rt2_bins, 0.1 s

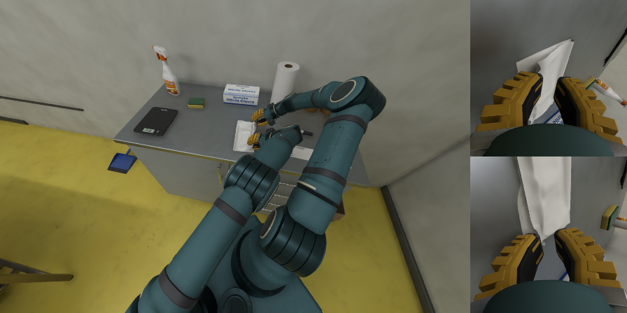R 564 -491 45, 54 51 -67, 40 54 74, 16. L 438 -374 49, 66 34 -67, 47 52 72, 16. Camera 72 -41 606, 50 -32 -80, -54 -84 0

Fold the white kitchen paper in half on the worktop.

0 128 129 133 117 130 146 195 125 138 142 114 140 129 198
